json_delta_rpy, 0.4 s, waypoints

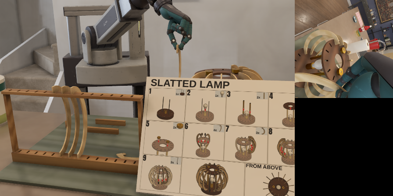R 599 321 1240, 42 -13 -90, 26 97 -2, 0, tips 15 41 121, 24 56 121, 6 56 123, -8 29 64, -17 31 57. Base. Camera 1697 202 1412, -95 1 -30, 2 100 -3

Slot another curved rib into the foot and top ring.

{"arm": {"position": {"x": -50.7, "y": 137.0, "z": -17.3}, "rotation": {"roll": 0.3, "pitch": -0.9, "yaw": 1.2}, "thumb": {"thumb_x": 1.0, "thumb_y": 10.0, "thumb_z": -4.0}, "index": {"index_x": -0.9, "index_y": -4.6, "index_z": -1.4}, "middle": {"middle_x": -0.4, "middle_y": -5.8, "middle_z": -2.8}, "ring": {"ring_x": -0.1, "ring_y": 0.0, "ring_z": -1.1}, "little": {"little_x": 0.6, "little_y": -0.3, "little_z": 1.0}}, "base": {"forward": 0.0, "left": -0.2, "turn_left": 0.0}}
